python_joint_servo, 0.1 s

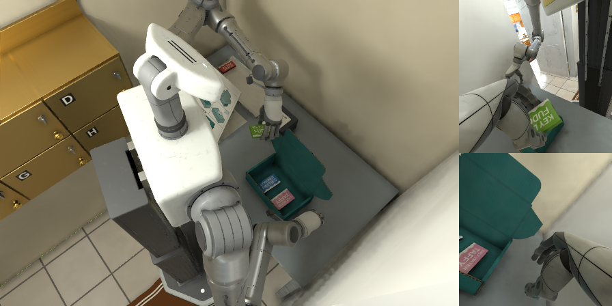R joints -16 40 -43 130 -19 -60 55, 385 -228 949, 14 1 -99, 99 8 14, 47, tips 13 19 134, 24 83 135, 6 83 135, -11 83 131. L joints 55 64 -73 131 102 -52 -33, 384 135 1075, -24 2 -97, 22 97 -3, 50, tips 13 -16 134, 25 -82 136, 7 -82 135, -11 -82 131. Torso joints 940. Base. Camera 12 -419 2146, 18 43 -89, 91 -42 -2
right.servo_j([-0.282, 0.694, -0.743, 2.271, -0.335, -1.041, 0.953])
right.gripper.move(0.047)
right.move_thumb(0.013, 0.019, 0.134)
right.move_index(0.024, 0.083, 0.135)
right.move_middle(0.006, 0.083, 0.135)
right.move_ring(-0.011, 0.083, 0.131)
left.servo_j([0.961, 1.116, -1.279, 2.287, 1.777, -0.913, -0.578])
left.gripper.move(0.050)
left.move_thumb(0.013, -0.016, 0.134)
left.move_index(0.025, -0.082, 0.136)
left.move_middle(0.007, -0.082, 0.135)
left.move_ring(-0.011, -0.082, 0.131)
torso.move(0.940)
base.move(0.000, 0.000, 0.000)

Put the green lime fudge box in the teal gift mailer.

right.servo_j([-0.282, 0.695, -0.742, 2.271, -0.335, -1.039, 0.954])
right.move_thumb(0.013, 0.018, 0.134)
right.move_index(0.024, 0.083, 0.136)
left.servo_j([0.942, 0.996, -1.334, 2.301, 1.573, -0.863, -0.413])
left.gripper.move(0.035)
left.move_thumb(0.014, -0.032, 0.132)
left.move_index(0.025, -0.074, 0.134)
left.move_middle(0.007, -0.078, 0.134)
left.move_ring(-0.011, -0.080, 0.131)
